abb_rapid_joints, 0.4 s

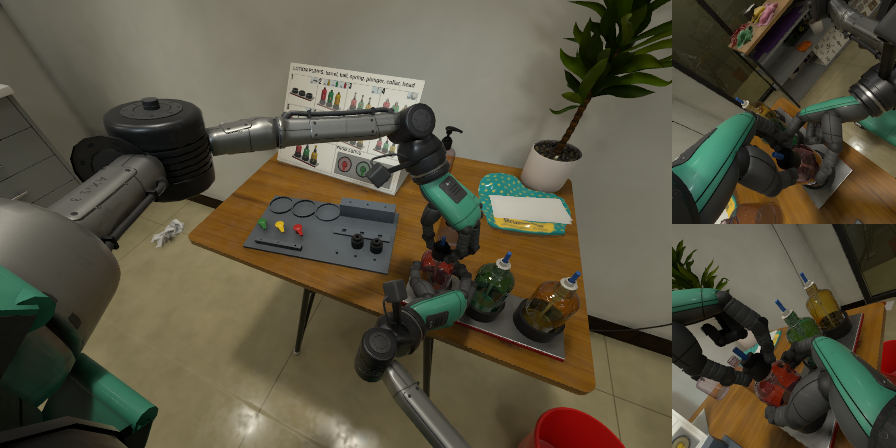R joints 23 3 -65 88 118 86 -12, 503 40 838, 93 27 -25, 28 -96 0, 54, tips 15 8 124, 24 77 125, 6 79 125, -10 43 55, -22 42 50. L joints 90 33 -93 79 121 -65 -70, 505 44 891, 0 -1 -100, 28 96 -1, 22, tips 15 -26 124, 24 -64 126, 7 -63 125, -10 -42 56, -22 -41 51. Torso joints 248. Base. Head 27 39. Camera 129 39 1302, 61 35 -71, 45 -89 -5
T_ROB_R: MoveAbsJ [23.2,2.5,-64.6,87.6,117.6,86.3,-12.3], vmax, fine, tool0;
T_ROB_R: g_MoveTo 54.4;
T_ROB_R: Set_thumb [14.5,8.4,124.0];
T_ROB_R: Set_index [23.7,76.9,125.5];
T_ROB_R: Set_middle [6.4,78.5,124.9];
T_ROB_R: Set_ring [-10.2,43.5,55.5];
T_ROB_R: Set_little [-22.0,41.7,50.5];
T_ROB_L: MoveAbsJ [90.2,33.0,-93.5,79.1,120.8,-65.5,-70.0], vmax, fine, tool0;
T_ROB_L: g_MoveTo 22.3;
T_ROB_L: Set_thumb [15.3,-26.2,124.1];
T_ROB_L: Set_index [24.0,-63.9,125.7];
T_ROB_L: Set_middle [6.7,-63.1,124.9];
T_ROB_L: Set_ring [-10.2,-41.9,56.2];
T_ROB_L: Set_little [-21.6,-41.1,51.2];
Set_torso [247.7];
Set_base [0.0,0.0,0.0];
Set_head [26.9,38.9];

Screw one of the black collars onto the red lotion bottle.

T_ROB_R: MoveAbsJ [22.9,2.8,-64.7,87.7,117.6,86.3,-12.0], vmax, fine, tool0;
T_ROB_R: g_MoveTo 39.5;
T_ROB_R: Set_thumb [15.5,23.6,122.9];
T_ROB_R: Set_index [22.2,71.1,125.1];
T_ROB_R: Set_middle [5.8,72.2,123.2];
T_ROB_R: Set_ring [-10.3,43.7,55.3];
T_ROB_R: Set_little [-21.2,40.9,51.1];
T_ROB_L: MoveAbsJ [90.4,14.8,-94.0,53.2,123.6,-94.9,-110.1], vmax, fine, tool0;
T_ROB_L: g_MoveTo 4.8;
T_ROB_L: Set_thumb [14.7,-37.9,121.3];
T_ROB_L: Set_index [22.4,-54.5,122.9];
T_ROB_L: Set_middle [6.4,-57.3,122.7];
T_ROB_L: Set_ring [-10.4,-42.1,55.8];
T_ROB_L: Set_little [-21.2,-41.1,51.3];
Set_torso [249.3];
Set_base [0.0,-0.1,0.0];
